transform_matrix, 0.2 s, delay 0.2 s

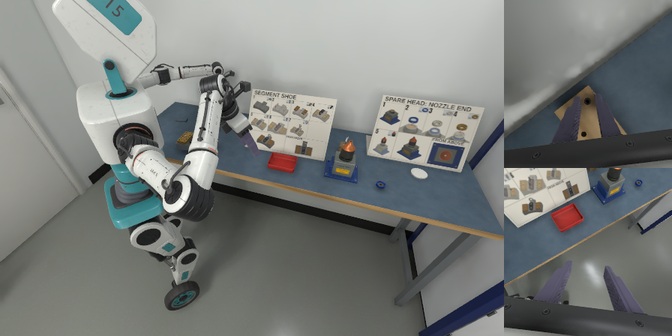R 384 -329 286, 42 0 -91, 0 -100 0, 64. L 642 379 50, 20 4 -98, 19 -98 0, 28. Base. Camera 44 -897 779, 39 64 -67, 85 -52 0
right matrix: 0.906 -0.002 0.423 0.384 -0.002 -1.000 -0.001 -0.329 0.423 0.000 -0.906 0.286; gripper: 0.064
left matrix: 0.961 0.191 0.202 0.642 0.187 -0.982 0.038 0.379 0.206 0.002 -0.979 0.050; gripper: 0.028
base: 0.000 0.000 0.000

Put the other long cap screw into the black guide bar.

left matrix: 0.961 0.191 0.202 0.643 0.187 -0.982 0.038 0.379 0.206 0.002 -0.979 0.050; gripper: 0.000
